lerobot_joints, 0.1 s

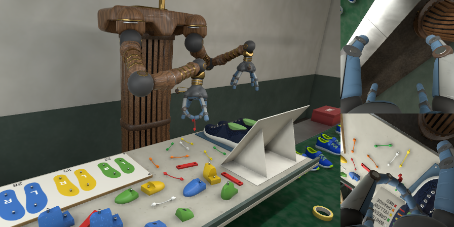R joints 30 71 -98 136 61 -116 30, 456 -74 136, 22 -24 -94, 32 93 -17, 0, tips 0 -8 163, 132 0 168, 0 9 163, -131 0 169. L joints -56 -66 102 135 80 -115 97, 267 605 220, 0 0 -100, 0 -100 0, 195, tips 0 110 179, 110 0 179, 0 -110 179, -110 0 179. Torso joints 493. Base. Camera 1336 -947 557, -74 60 -31, 62 79 4
{"right_j1.pos": 29.6, "right_j2.pos": 70.5, "right_j3.pos": -98.0, "right_j4.pos": 135.7, "right_j5.pos": 61.1, "right_j6.pos": -115.6, "right_j7.pos": 30.4, "right_grip.pos": 0, "right_thumb_x.pos": 0.0, "right_thumb_y.pos": -8.3, "right_thumb_z.pos": 162.9, "right_index_x.pos": 131.8, "right_index_y.pos": 0.0, "right_index_z.pos": 167.9, "right_middle_x.pos": 0.1, "right_middle_y.pos": 8.8, "right_middle_z.pos": 163.0, "right_ring_x.pos": -131.0, "right_ring_y.pos": 0.0, "right_ring_z.pos": 168.8, "left_j1.pos": -56.3, "left_j2.pos": -66.0, "left_j3.pos": 101.9, "left_j4.pos": 135.0, "left_j5.pos": 80.1, "left_j6.pos": -115.0, "left_j7.pos": 96.6, "left_grip.pos": 100, "left_thumb_x.pos": 0.0, "left_thumb_y.pos": 109.8, "left_thumb_z.pos": 178.8, "left_index_x.pos": 109.8, "left_index_y.pos": 0.0, "left_index_z.pos": 178.8, "left_middle_x.pos": 0.0, "left_middle_y.pos": -109.8, "left_middle_z.pos": 178.8, "left_ring_x.pos": -109.8, "left_ring_y.pos": 0.0, "left_ring_z.pos": 178.8, "t1.pos": 493.4, "forward.pos": 0.0, "left.pos": 0.0, "turn_left.pos": 0.0}

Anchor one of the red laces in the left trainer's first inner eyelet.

{"right_j1.pos": 19.4, "right_j2.pos": 74.9, "right_j3.pos": -97.2, "right_j4.pos": 130.3, "right_j5.pos": 65.2, "right_j6.pos": -115.5, "right_j7.pos": 48.5, "right_grip.pos": 0, "right_thumb_x.pos": 0.0, "right_thumb_y.pos": -5.6, "right_thumb_z.pos": 161.0, "right_index_x.pos": 132.2, "right_index_y.pos": 0.0, "right_index_z.pos": 168.3, "right_middle_x.pos": 0.0, "right_middle_y.pos": 4.4, "right_middle_z.pos": 160.1, "right_ring_x.pos": -131.2, "right_ring_y.pos": 0.0, "right_ring_z.pos": 169.1, "left_j1.pos": -56.2, "left_j2.pos": -65.9, "left_j3.pos": 101.9, "left_j4.pos": 135.1, "left_j5.pos": 80.2, "left_j6.pos": -114.9, "left_j7.pos": 96.5, "left_grip.pos": 100, "left_thumb_x.pos": 0.0, "left_thumb_y.pos": 109.8, "left_thumb_z.pos": 178.8, "left_index_x.pos": 109.9, "left_index_y.pos": 0.0, "left_index_z.pos": 178.8, "left_middle_x.pos": 0.0, "left_middle_y.pos": -109.8, "left_middle_z.pos": 178.8, "left_ring_x.pos": -109.8, "left_ring_y.pos": 0.0, "left_ring_z.pos": 178.8, "t1.pos": 493.2, "forward.pos": 0.2, "left.pos": 0.1, "turn_left.pos": 0.0}
